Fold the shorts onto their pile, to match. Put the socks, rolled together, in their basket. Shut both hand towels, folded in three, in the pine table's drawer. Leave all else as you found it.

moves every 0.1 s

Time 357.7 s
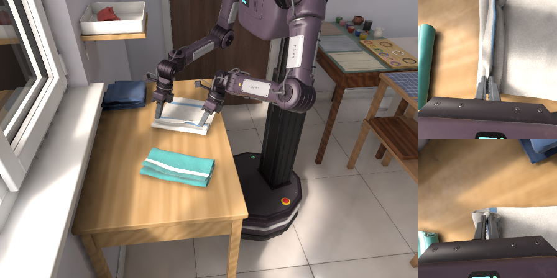C540 R447697524474595481523525594005e518637604 L494697512458590486524526594004e568622449

R501502503
hold
hold
hold
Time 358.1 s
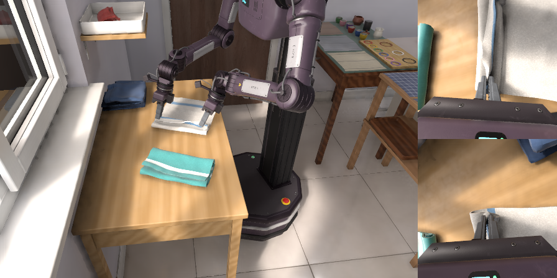C540 R447697525474595481523525594005e518637604 L495697512458590486524526594004e567622449

R501493500501501501500 L501494500501500500500
R500487499502501501500 L501488500502500500500
R500484496503500501500 L501485497502500499500
R499482493504500501500 L500483494503500499500
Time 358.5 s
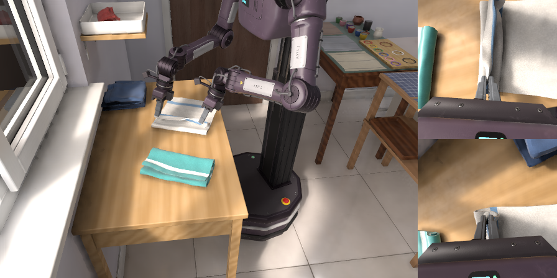C540 R447692523473595484523522595005e517637604 L494692511459591489524522595004e572622449

R498482491505501500500 L499482492504500499500
R498483489506501500500 L498482491505500499500
R497484486507500499500 L497483487506500498500
R496484483507500498500 L496485483507500498500e532513529
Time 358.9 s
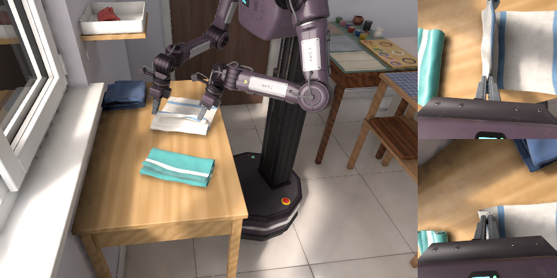C540 R446685517474596494524513596005e512635597 L493685506461592498525513596004e585626455

R496490481508500498500 L496491479507499498500e524513532
R496497481508500498500 L496497478508499498500e515514533
R495501480508500498500 L497503478508499497500
R495503480508500498500 L497505479508500497500
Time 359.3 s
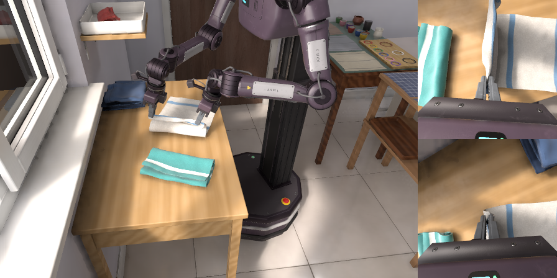C540 R444684508477597506525500597005e504630584 L491684496464593508524501597004e593631468

R496506483507500499500 L497506482508500498500
R497508485506500499500 L497507484507500498500
R496510486505500499500 L497509486505500498500
R496512487504500499500 L497512488504500499500
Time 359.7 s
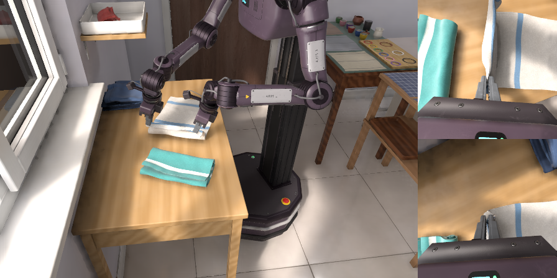C540 R442688501479597515525490596005e498623572 L490688489466592518524490597004e590633471

R497512491503500499500 L497513490503500499500
R498510494502500500500 L498511493502500499500
R500505499 L500506498
R501500504497500501500 L501501502498500501500
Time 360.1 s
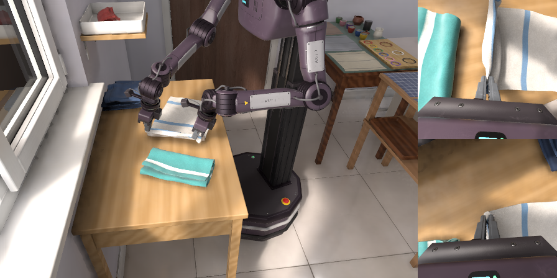C540 R441692498480596518525488596005e496618565 L489692486467592520524488596004e589632470

R502497510494500502500 L503496509494500502500
R503494514492500502500 L504493514491500502500
R504493516492500502500 L505493515491500502500
R504493516492500502500 L504493515492500502500
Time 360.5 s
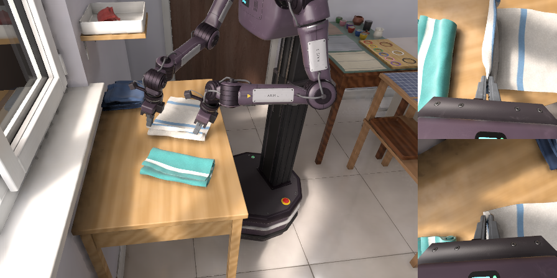C540 R443690504477597506525500597005e500626576 L490690492464593509524500597004e593631469

R504494515493500502500 L504494515493500502500
R503495515494500502500 L504494515493500502500
R504497516494500502500 L504496515494500502500
R504499516494500502500 L505499516494500502500
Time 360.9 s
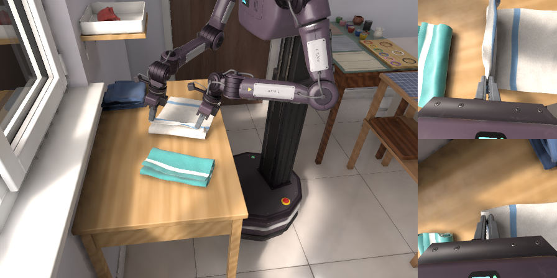C540 R444688510475597497524510596005e505632587 L491688498462592500524510597004e593629464

R504502516494500502500 L505502518494500502500
R504503517494500502500 L505504518494500501500
R505505517495500502500e509504521 L505505516494500501500
R504506515495500501500e507503519 L505506514495500502500
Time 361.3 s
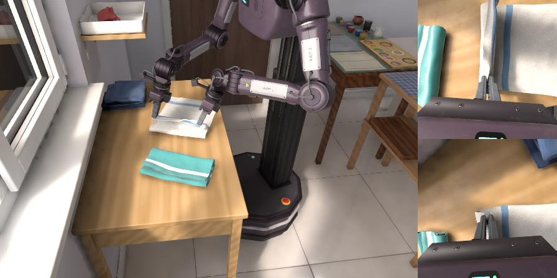C540 R446690517472595488524519595004e511635597 L493690505460591492523519595004e586625455

R504508514495500501500e509503516 L504507513495500502500
R504508513496500501500 L505508513495500501500
R503508511497500501500 L504507512
R503507509498500501500 L503507510498501500500
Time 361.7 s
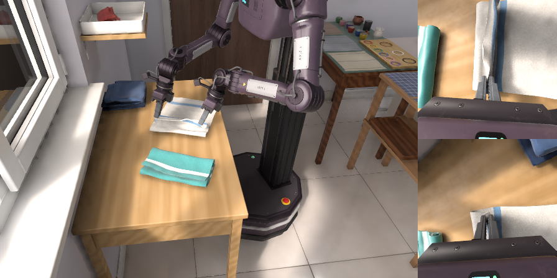C540 R447694522471594483524524594004e515636604 L494694510459590487523524594004e575624451

R503507508 L503506508
R502506505 L503506506499500500500
R502504503 L503505505
R502502503
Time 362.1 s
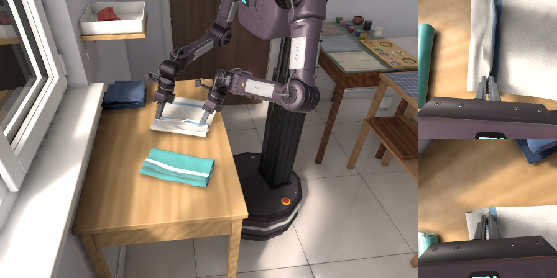C540 R448696524471594483524525594004e516636607 L495696513459590486523525594004e572624452

R501501502 L501501501
hold
hold
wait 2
R501498501501500500507 L501498501501500500515
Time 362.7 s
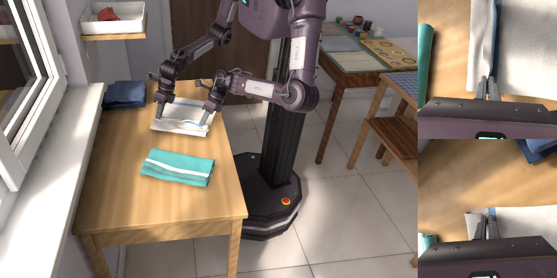C540 R448697524471594483524525594004e516636607 L495697513459590486523525594004e572624452

R501497501503500499520 L501497501503500500520
R500496501504500499500 L501497501504500499500
R500495501505500499534 L501497501505500499536
R501495501505500499500 L501496502505500499500
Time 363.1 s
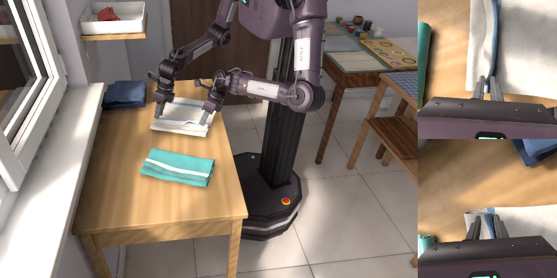C540 R448695525472595488524519595034e514636605 L495695513460591492524519595019e578625454

R501496501506500499521 L501496502506500499536
R501497502507500498500 L500496503507500499500
R501497502507500498516 L501497502506500498522
R501498502506500498500 L501497502506500498500
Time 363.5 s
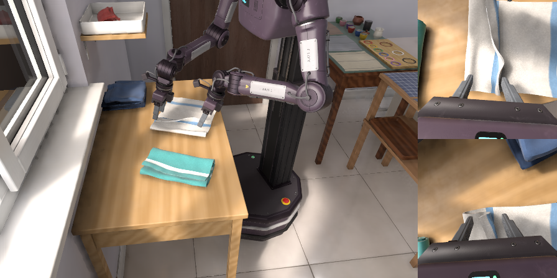C540 R448694525475597498524508597069e512635601 L495694514462592501524509597069e586628459

R501497501506500499511 L501498501506500499511
R501498502506500499500 L501499501506500499500
R501499502505500499500 L501499501505500499500
hold
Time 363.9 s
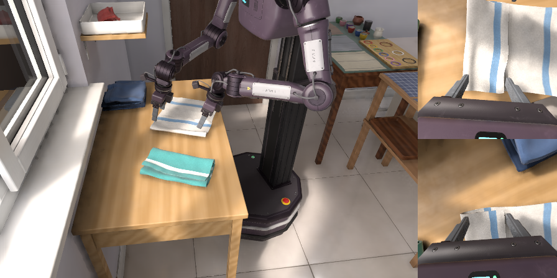C540 R448693526476597506524500597080e509634598 L495694514464593509524500597080e591630464

L501500501
hold
hold
R502498506500500499496 L502497506500500499497
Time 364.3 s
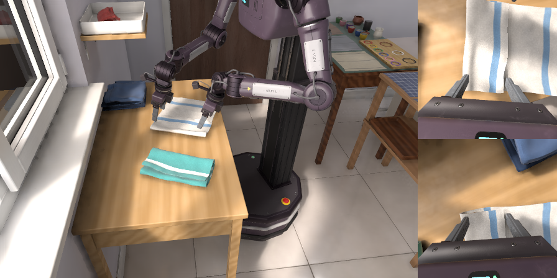C540 R448693526477597507524499597080e509634598 L495694514464593509524500597080e592630464

R503497512500500499490 L504495512500500499490
R505496518 L505494517
R505494522499500499486 L507495520499500499488
R506494523 L507495522
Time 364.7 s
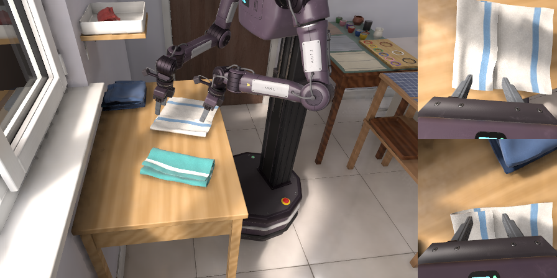C540 R450691534478597506524500597064e514636603 L498691522466593509524500597064e590630466

R506496523500500499494 L506496522500500499494
R506497523 L506497522500500499500
R506498522500500499494 L507498522499500499494
R507499523 L508499522499500499500
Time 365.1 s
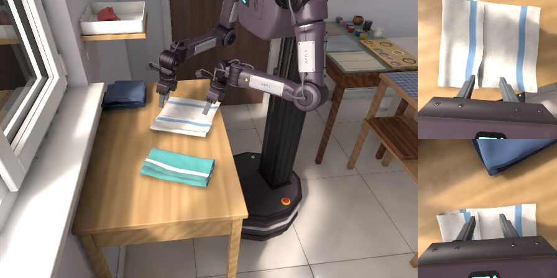C540 R452690544480598506524499597052e521637608 L500690531467594508524500597052e585632466

R507500524500500499495 L508500523500500498495
R507501524500501499500 L508501523500500498500
R508502524500501499495 L508502524499500498494
R508502524500500499500 L509503525499500498500
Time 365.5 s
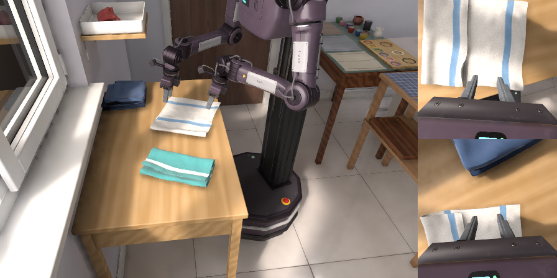C540 R455691555481598505525499597042e528637614 L503691542470595507524500597041e579633469

R508503524500500499494 L509504525500500498495
R508504524500500499500 L509504526500500498500
R508505524500500499500 L510505525500500498500
R506505520500500499500 L508505519500500498500
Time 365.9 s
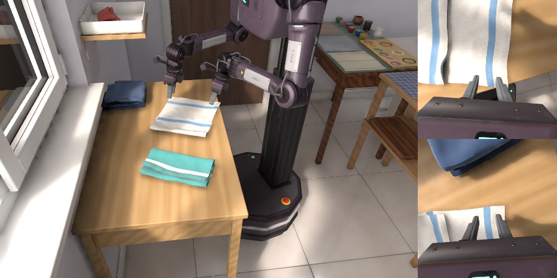C540 R458693566483598505525499597036e536636618 L507693553473596507524500597036e573635474

R505504514 L506504513
R503502506 L503501507
R501500502500500500503 L502500502500500500503
hold
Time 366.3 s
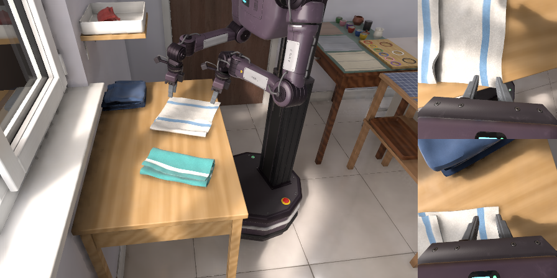C540 R458694568483599505525500597036e539636619 L508694556474596507524500597036e571636476

L501499499
R501499499500500500495
L501499500500500500503
L501500500500500500495
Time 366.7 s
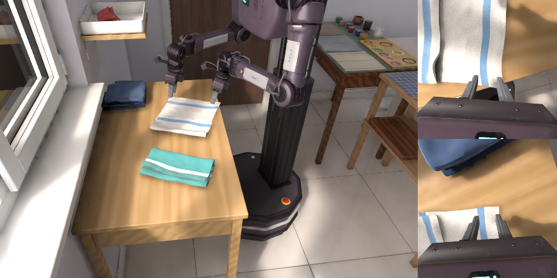C540 R459694568484599505525500597034e539636618 L508694555474596507524500597039e571636476

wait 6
R501499499
hold
R501500499
hold
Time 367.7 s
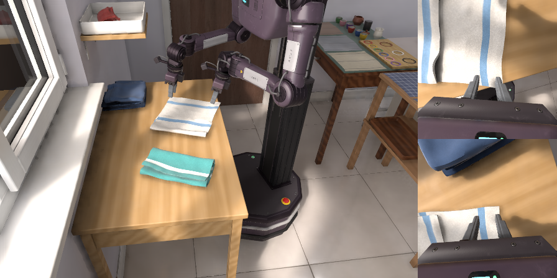C540 R459694568484599505525499597034e539636618 L508694555474596507524500597034e571636476

hold
R501502502 L502502503
R501505504 L503506506
R501508506 L503509507
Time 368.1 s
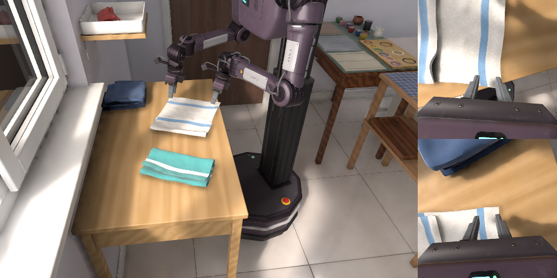C540 R458695569484599505524499597034e539636619 L508696557474596507524500597034e570636477

R501510505 L504509507
R502510503 L503509505
R502508502 L502508503
R501507501 L502508502
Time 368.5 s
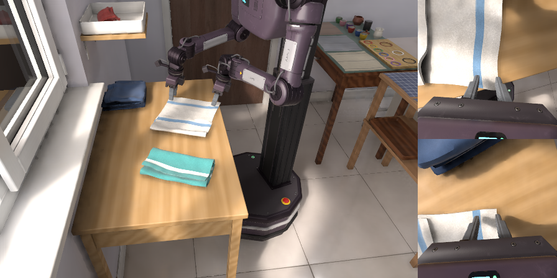C540 R459700571484599505524499597034e538635621 L509700559474596507524500597034e568636478

R501507500 L502507501
R501505499 L501505500
R501502500 L501502500
hold
